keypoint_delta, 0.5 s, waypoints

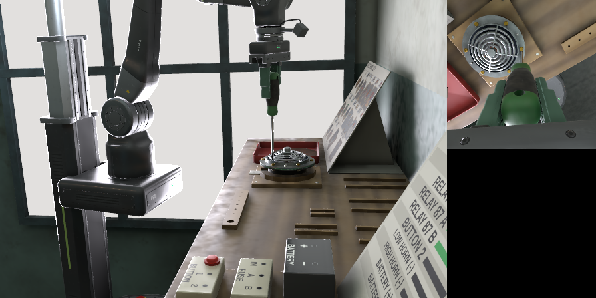R 108 148 1193, 0 100 0, -61 0 -79, 31. Base. Camera 378, -1 23 97, 100 4 0

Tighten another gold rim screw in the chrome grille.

R500498496451499496549499503 B500500500
